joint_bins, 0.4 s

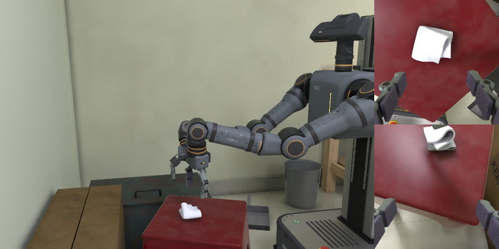R joints 44 2 55 42 -93 -80, 643 -86 501, 8 64 -76, 99 -12 0, 106. L joints 54 -13 50 -1 -103 31, 641 74 527, 0 -12 -99, 35 -93 11, 85. Torso joints 325. Camera 849 1176 1007, -16 -97 -21, -99 16 -2

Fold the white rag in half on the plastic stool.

128 128 128 128 128 128 255 127 128 130 128 127 128 205 128
